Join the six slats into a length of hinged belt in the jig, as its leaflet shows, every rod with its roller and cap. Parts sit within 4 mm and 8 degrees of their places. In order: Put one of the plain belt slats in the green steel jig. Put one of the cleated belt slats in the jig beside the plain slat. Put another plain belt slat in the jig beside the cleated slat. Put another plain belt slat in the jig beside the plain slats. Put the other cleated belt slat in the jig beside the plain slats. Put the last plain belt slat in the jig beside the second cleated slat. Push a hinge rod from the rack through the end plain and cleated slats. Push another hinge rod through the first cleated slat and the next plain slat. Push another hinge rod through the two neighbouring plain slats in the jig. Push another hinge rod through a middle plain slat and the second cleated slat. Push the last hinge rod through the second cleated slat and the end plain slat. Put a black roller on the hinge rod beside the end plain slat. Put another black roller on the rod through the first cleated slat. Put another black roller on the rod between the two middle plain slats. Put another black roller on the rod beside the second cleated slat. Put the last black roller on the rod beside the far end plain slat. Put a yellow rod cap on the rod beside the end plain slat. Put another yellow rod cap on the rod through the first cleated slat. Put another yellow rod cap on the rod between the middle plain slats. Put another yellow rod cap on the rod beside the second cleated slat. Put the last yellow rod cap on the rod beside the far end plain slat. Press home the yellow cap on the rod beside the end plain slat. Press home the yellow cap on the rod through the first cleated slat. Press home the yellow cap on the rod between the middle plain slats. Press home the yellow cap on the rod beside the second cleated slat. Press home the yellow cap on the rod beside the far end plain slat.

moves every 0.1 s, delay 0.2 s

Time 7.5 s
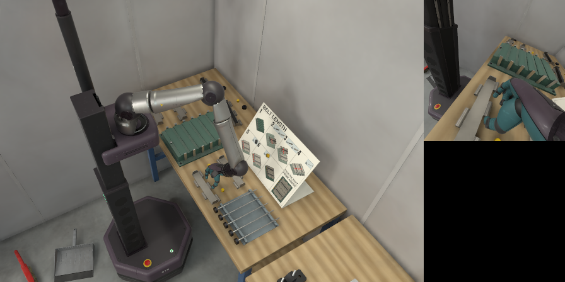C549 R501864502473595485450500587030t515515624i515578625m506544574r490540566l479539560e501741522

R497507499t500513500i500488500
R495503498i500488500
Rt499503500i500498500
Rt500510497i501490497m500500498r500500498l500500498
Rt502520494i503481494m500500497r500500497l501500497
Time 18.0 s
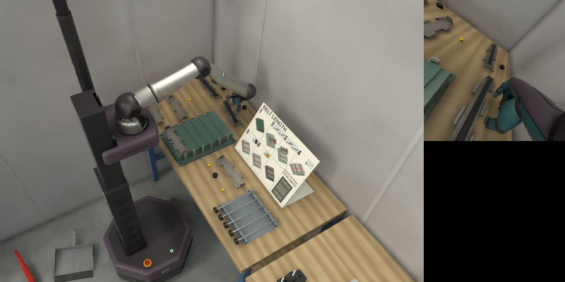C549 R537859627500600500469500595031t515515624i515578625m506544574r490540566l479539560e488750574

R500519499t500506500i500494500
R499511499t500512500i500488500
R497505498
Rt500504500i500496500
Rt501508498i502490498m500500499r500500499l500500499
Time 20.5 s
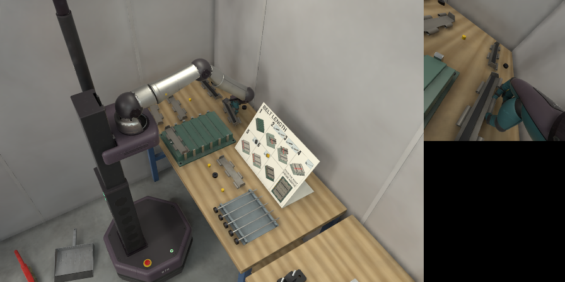C549 R534862627501600500469500595019t516523624i515569625m506545563r490542556l478542551e488750573

R489431493500497501500t502523493i503478493
R485435487499496501500t503526492i504475492
R478445479499496501500t503526491i503474491
R465462468499496501500e482451483
R454477459500496501500
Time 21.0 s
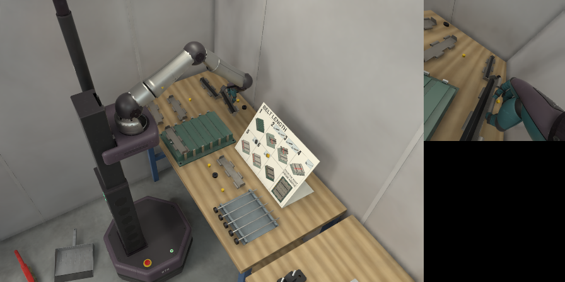C549 R529837624501600500466500594017t515524624i516569625m506545563r490543556l478542551e482727572

R446489451500496501500
R442495448500496500500
R441497447500496500500
R440498447500496501500
R440498446500496501500
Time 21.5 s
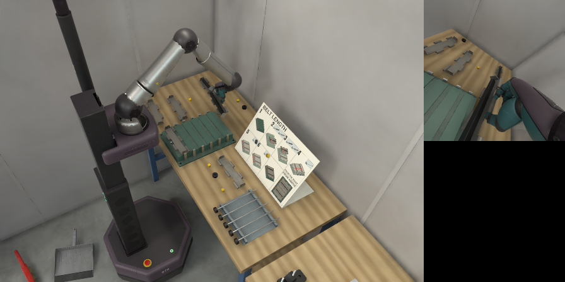C549 R511828608501600500461500592017t515524624i515569624m506545563r490543556l478542551e474707563

R440498446499496501500e487476474
R440498446499496501500
R440499447499496501500
R442503448500496501500
R447510453500496501500
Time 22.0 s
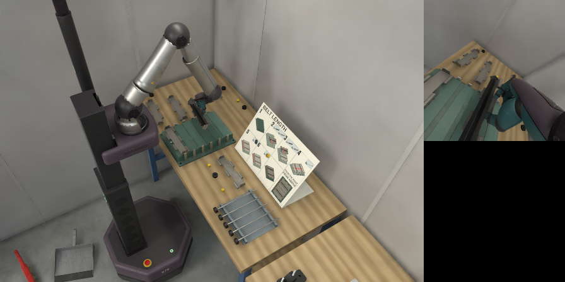C549 R486828587501600500456500590017t516524624i515569624m506545563r490543556l478542551e467696553

R461525465500496501500
R477538479
R493540492
R504532501
R514520508
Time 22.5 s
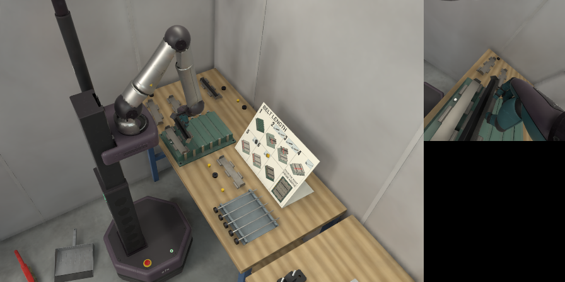C549 R466835570500600500451500587017t516524624i515569624m506545563r490543556l478542551e471697547

R520512511
R520511511
R516513509
R507513504t501526491
R501510500
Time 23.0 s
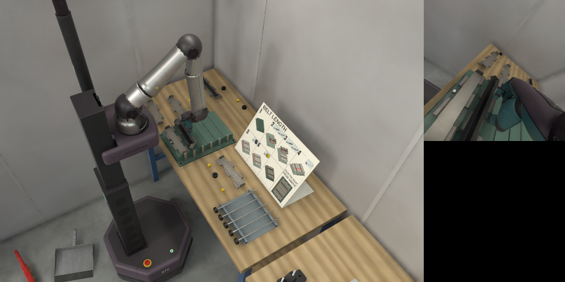C549 R472845572500600500451500587017t516524624i515569624m506545563r490543556l478542551e480706550

R497506498
hold
hold
hold
hold
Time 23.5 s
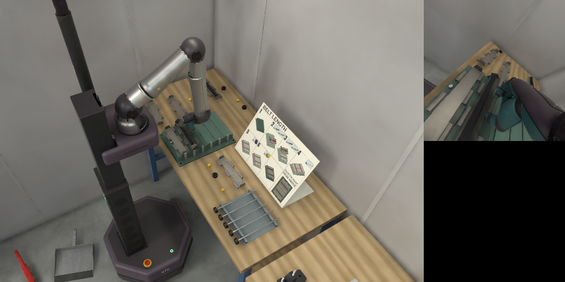C549 R474849573499600500451499587017t515524624i515568624m506545563r490543556l478542551e483710551

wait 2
R498501498500498499500
R496503497500497499500
R494505495500497500500
R493506494
R494508495
R497510497
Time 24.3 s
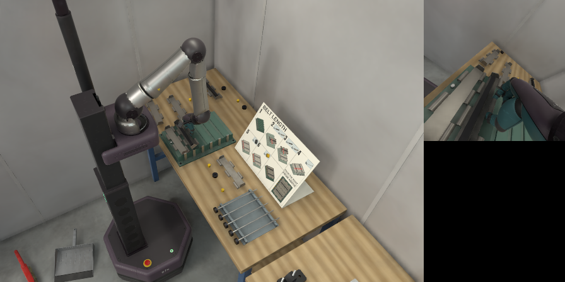C549 R473850573500600501449499586017t515524623i515569624m506545563r490543556l478542551e483711551

R500511500500499499500
R502512500t500520494i503481494
R501510500t500507499i501493499
R501508499t500499500i500501500e505507498
Rt500497500i500503500e503503497
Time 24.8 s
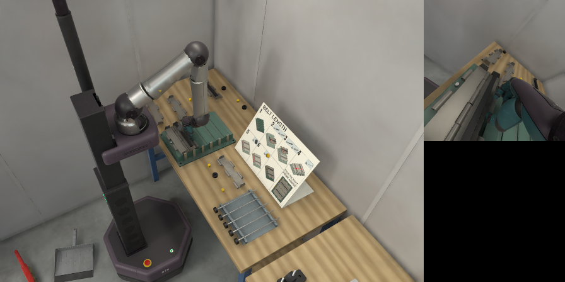C549 R472854572499600501448499585017t515524623i515569624m506545563r490543556l478542551e486715551

Rt500497500i500503500
Rt500497500
hold
hold
hold
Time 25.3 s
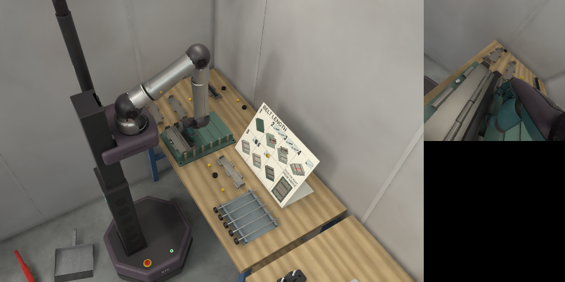C549 R472856572500600501448499585024t515520624i514574625m506545563r490543556l478542551e488717550

hold
hold
R499500500
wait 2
R499492499
R500484498t500496500i500503500m500499502r500499502l500499501
R504473494499500501500m500499506r500497503l500498504
R511468487i501504500m500500507r500497505l501497504
R526471473498501503500t500498501m500500506r500499506l501499505
R539480460497501506500m500500506r500500505
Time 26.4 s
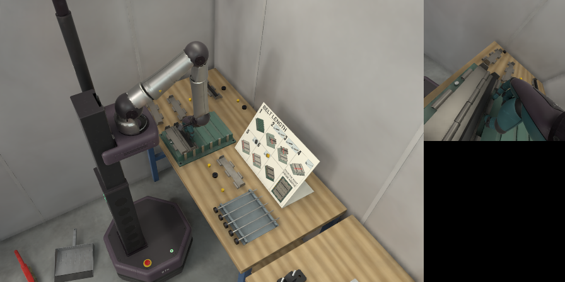C549 R472852572500600501447499585027t515517624i514575625m506544565r490542557l478541552e485713550

R550489449495501507500i500501501r500499503l500500502
R554495444495501508500r500500502l500500502
R555498442495501508500m500500501r500500502
R556500442495501508500m500500501l501500502e524527483
R555502443494500508500e525532482
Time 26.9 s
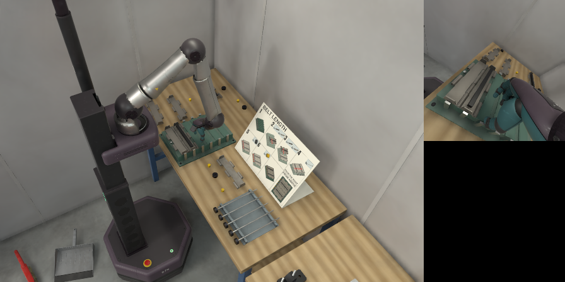C549 R488844556493600496448499586031t515515625i515579626m506544573r490540564l478539557e484710547

R553505445494500507500r500500501
R548514449495500507500
R543522455495501507500
R535529464496501506500
R528530471496501505500
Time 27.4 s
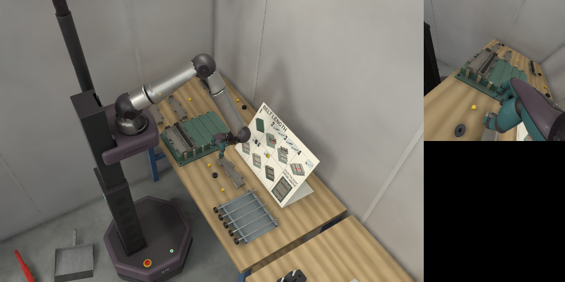C549 R510845533481598489449500586031t515515625i515578626m506544574r490540566l479539559e494723539

R519525480
R513518486498500502500
R507510492
hold
hold
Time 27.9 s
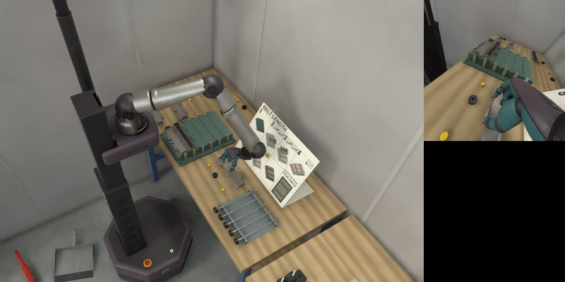C549 R521856521474595485450500587031t515515625i515578626m506544574r490540566l479539559e501742533

hold
hold
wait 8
R498503500
R498507500
R497514500
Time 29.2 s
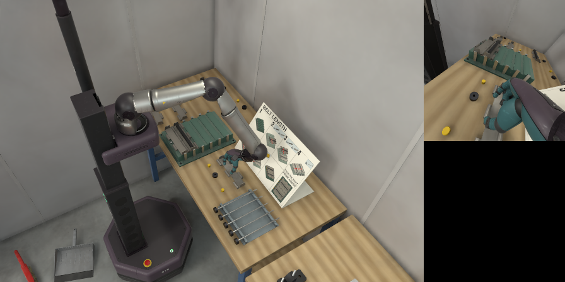C549 R522858520473595484450500587031t515515625i515578626m506544574r490540566l479539559e502744533

R497519500
R497522499
R498522499e503518494
R499518499
R499513500t500507500i500493500
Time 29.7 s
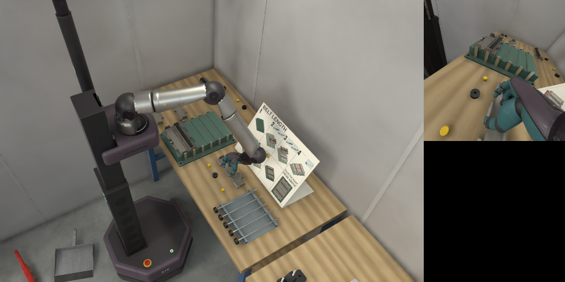C549 R522864520473595484450500587031t515515625i515578626m506544574r490540566l479539559e502749532

R500507501t500513500i500487500
R501502502i500487500
Rt500507499i500497499
Rt500508498i501489497m500500499r500500499
R500501500t501518495i503480494m500500497r500500497l500500497
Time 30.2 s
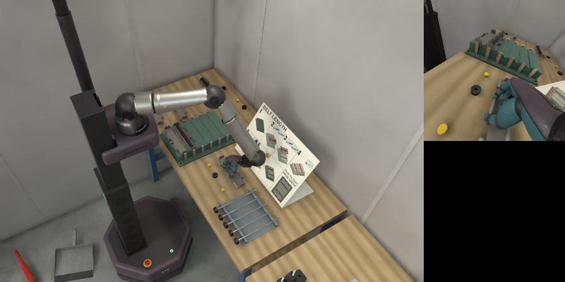C549 R522868520473595484450500587021t516521625i515571627m507544574r490540566l479539559e503753531

Rt500521494i503477493
R499500500t500524493i503477493m500500497r500500497
Rt500525492i503477492m500500497r500500497l501501498
R500496501t501524493m500500497l501501498
R502490502m500500497r500500497l501501498
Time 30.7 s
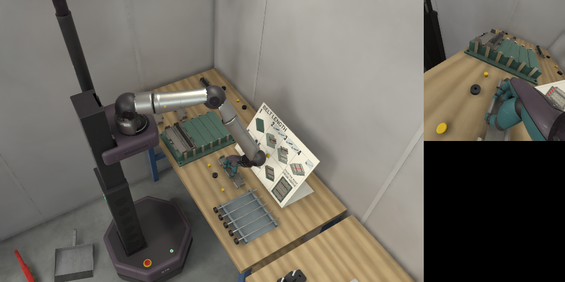C549 R522869520473595484450500587018t516523624i515568625m507544571r490540563l479539556e503753531

R506480504t501520494i503481494m500500497r500500497l500500498
R509469506t501513497i502488497m500500497l500500498
R511461507500504500500t501510498i502491498m500500497r500501497l500500498
R510457506500508500500t501513497i502489497m500500497l500501498
R507456505500516500500t501516496i502486496
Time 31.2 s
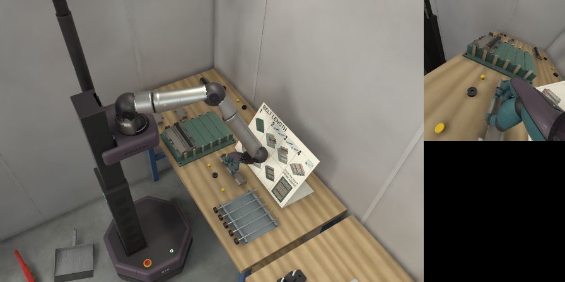C549 R524862521473595484450500587018t515522624i515568625m507544566r490540559l479540553e503750532

R504455503500523500500t502518495i502483495m500501498r500501499e491460491
R501455502500529500500t503521494i503480494e489457487
R499455500500534500500t503523494i503478493r500501499
R496458501500536500500t503524493i504477492r499501499
R493461504500537500500
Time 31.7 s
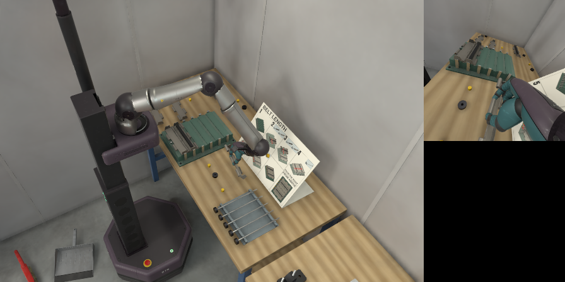C549 R527844523470595492476500597018t515523624i515568625m507545563r490542557l478541551e500735530

R489467508501537500500r500501499
R485473512501537500500
R481480517500537500500
R477486522500537500500
R473492526500537499500
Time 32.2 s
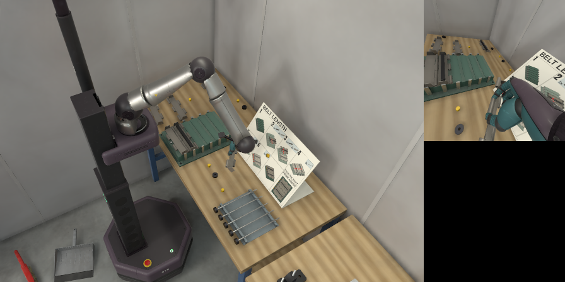C549 R524830527470595509530500596018t515523624i517568625m507545563r490543556l478541551e491716528

R470496529500537499500
R468498530500538500500
R468498530500538500500
R468498531500537500500t504523493
R467498530500537500500
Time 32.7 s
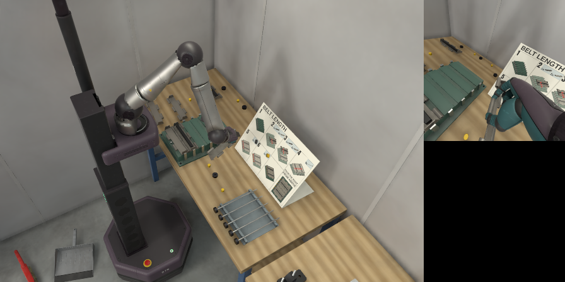C549 R513828539480595523575499566018t515523624i517568625m507545563r490543556l478541551e480702531

R467499531500537500500
R467499530500537500500
R468499529499537500500
R469499528499536500500
R470499527499535500500
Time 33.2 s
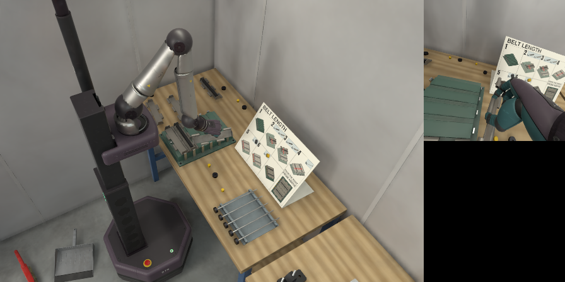C549 R500828553495595531598499519018t516523624i517568625m507545563r490543556l478541551e471695541

R472499527500534500500
R473499526500533499500
R474499526500532499500e438501552
R475499526500531499500e433501546
R477500525500530500500e431504539
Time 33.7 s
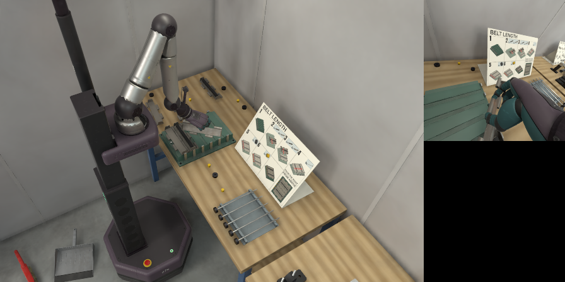C549 R489828564510595529595500470018t516523624i517568625m507545563r490543556l478541551e455694565

R479503524501529500500e444507531
R481507522501529500500e471508519
R485516518501531500500e502515515
R488526512501532500500e520523518
R492534506500528501500t504523493e523532524
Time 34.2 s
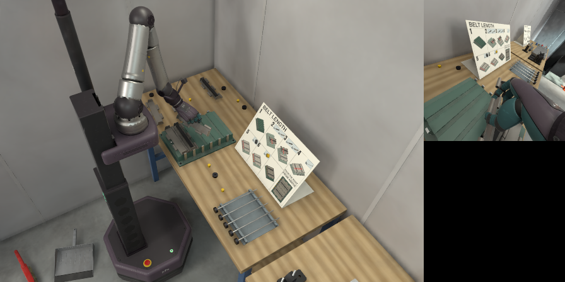C549 R480830574522595523574499433018t517523624i517568625m507545563r490543556l478541551e432695581

R495536503500519501500
R504530504500510501500
R513522507
R518516508
R516515507
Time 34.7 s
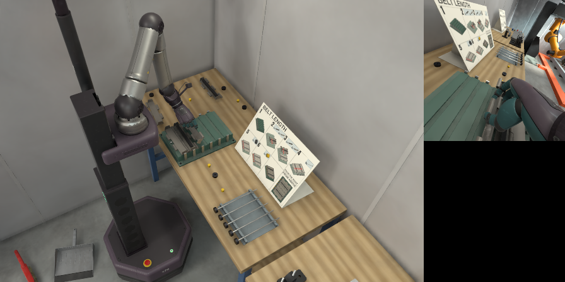C549 R479843577527595515550500414018t518523624i517568625m507545563r490543556l478541551e439707590

R509514504
R502512500
R498507499t502524493i501479493
R498503498
hold
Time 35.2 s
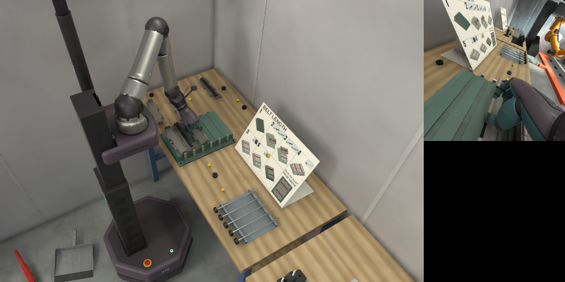C549 R484849580527595515550499413018t518523624i517567625m507545563r490543556l478541551e443714593

hold
R499500499501501500500
hold
hold
hold
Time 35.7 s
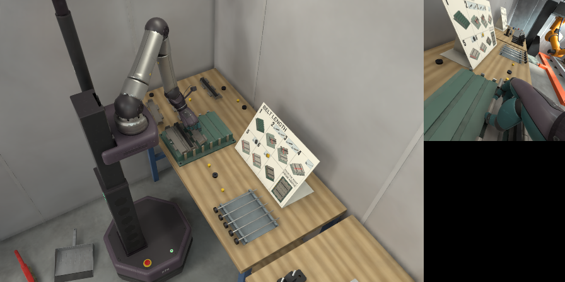C549 R483850580527595515550499413018t517523624i515567624m507545563r490543556l478541551e443715594

hold
hold
R500499498
Rt501524493
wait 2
R499499497501498500500
R498500496500497500500
R496502495500496500500
R494504494500497500500
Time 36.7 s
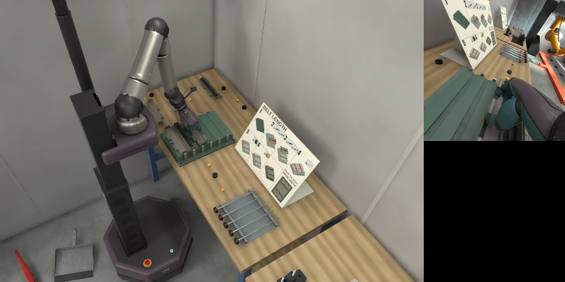C549 R483850580527595516550500414018t517523624i515567624m507545563r490543556l478541551e443715594

R494507494
R494510494
R495513495
R496514495t498518495i501484496
R495513495500500501500t499506499i500494499
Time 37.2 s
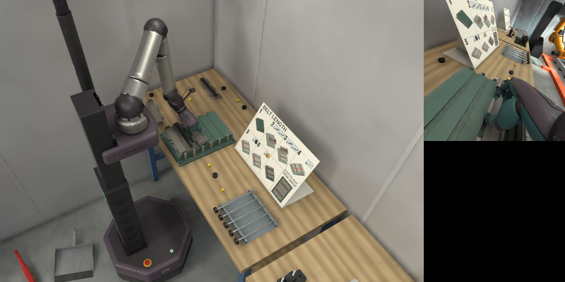C549 R483852579527595516554499416018t519523624i516567624m507545563r490543556l478541551e441717596

R495510495t499499500i499501500
Rt500497500i500503500
Rt501496500i501504500
Ri500502500
hold
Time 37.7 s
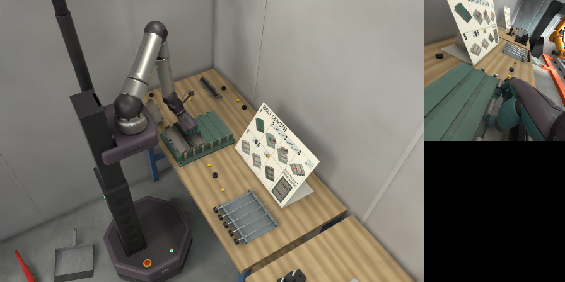C549 R482856578527595516554499416023t519520624i516571625m507545563r490543556l478541551e441722599

hold
hold
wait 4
R500493499
R500484500t501495500i500504500m500499502r500499502l500499502
R498473503t499496500i500505500m500499506r500499504l500499503
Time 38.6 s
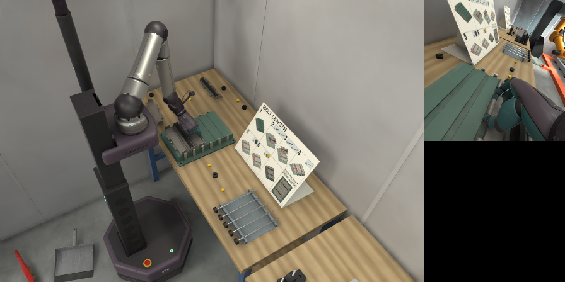C549 R482856578527595516554499416025t518518624i515572625m507545563r490543556l478541551e441722599

R493468510499501501500t498498500i500505500
R483471526498501503500t497500500m500500506r500499506l501499505
R473479542497502506500m499500506e501480485
R465488555496502508500r500500504l500500503e501492494
R461495561495503509500i500501500m500500503r500500502l500500502
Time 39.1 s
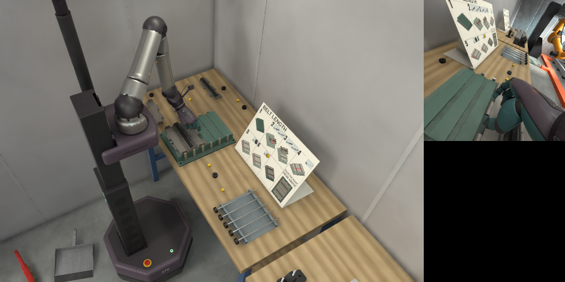C549 R480847582526595515553499415031t517515624i515577625m507544569r490541560l478540555e442712592

R460498563495503509500r500500502l500500502
R460500563496503509500m500500501
R460502562496502509500r500499501
R462506560496502508500r500499501e496530520
R466515553496502508500t499501500e494537523
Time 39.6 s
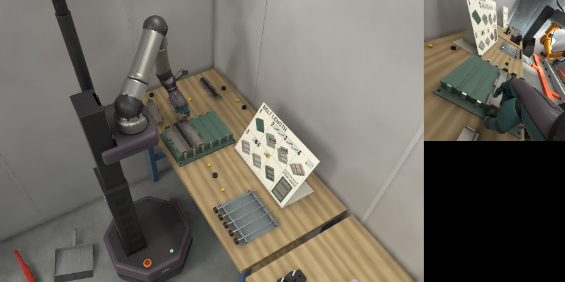C549 R465844607515599508550499413031t516515624i515578625m506544574r490541565l479540559e442712593

R471524546496502507500
R477529536497502506500
R482529528498502505500
R487523519499501504500
R491516513
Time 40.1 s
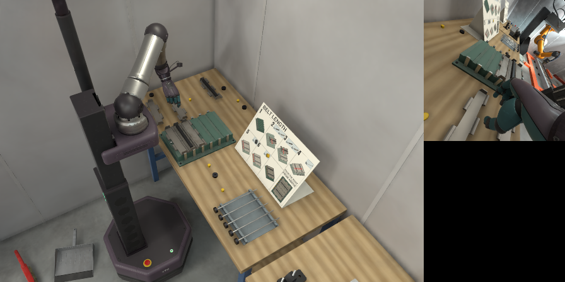C549 R451851629505600501547499412030t515516624i515578625m506544574r490540566l479540559e441727602

R495509506500500502500
R497504502
hold
R500499499
R500499499
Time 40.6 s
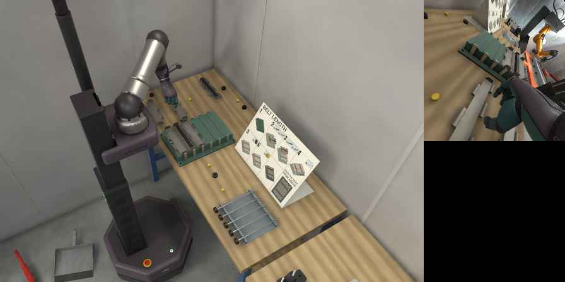C549 R447858635500600500546500411030t515516624i515578625m506544574r490540566l479540559e441737605

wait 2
R499505498
R498511498
R497521498
R497526498
R498525498
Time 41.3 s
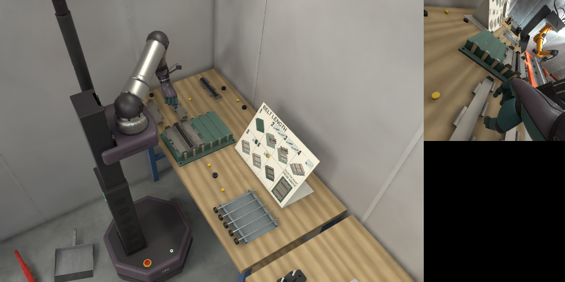C549 R447860635500600500546500411030t515516624i515578625m506544574r490540566l479540559e441738605

R499519498t500506500i500495500
R501511499t500512500i500489500
R502504500i500489500
Rt500503500i500495500
R501500499t502507498i501493498m500500499r500500499l500500499
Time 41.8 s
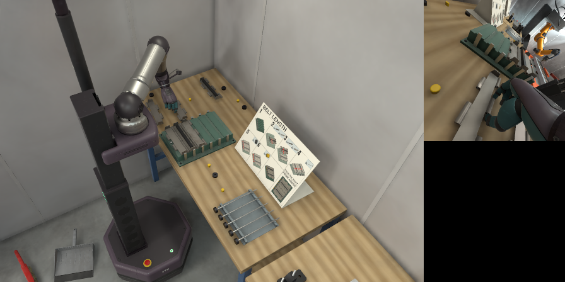C549 R447869635500600500546500411021t515522624i515572625m506544574r490540566l479540559e440746607

Rt503517495i502484495m500500497r500500497l500500497
Rt504524493i503478493
Rt502523493m500500497r500500497l501501497
Rt502524493i503478494m500500497r500500497l501501498
Rm500500497l501501498
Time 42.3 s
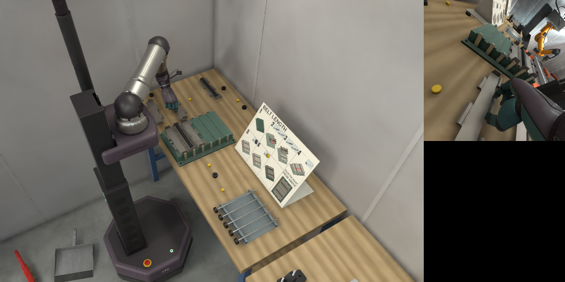C549 R447869635500600500546500411017t516524624i516569624m506544571r491540563l478540557e441746607

Rm500500497r500500497l500500498
Rm500500497r500500497l500500498
R499499498
Rm500500497r499501498l500501498
hold
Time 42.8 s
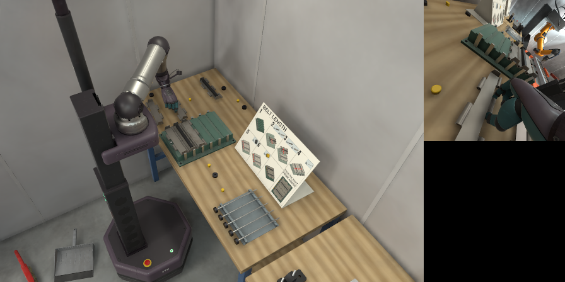C549 R447869635500600500546500411017t516524624i516569625m506544567r491540559l479541553e441746607

Rm500500497r500501498l500501498
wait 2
R502492500m500501499r499502499e498495500
R505485502e499489498
R509473504
R512465505500498500500
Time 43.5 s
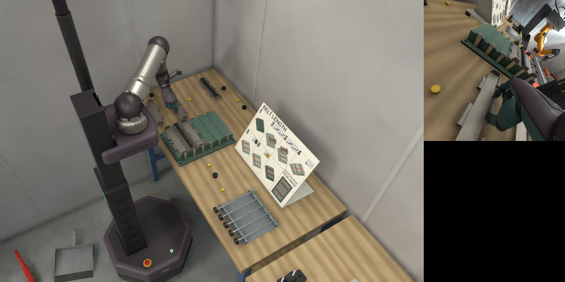C549 R447869635500600500546500411017t515524624i517569625m506544563r490541556l478542551e440746607

R512458504500494500500
R510456503500488500500
R507456501501480500500
R504457500501473500500
R503457499500468500500e488456484
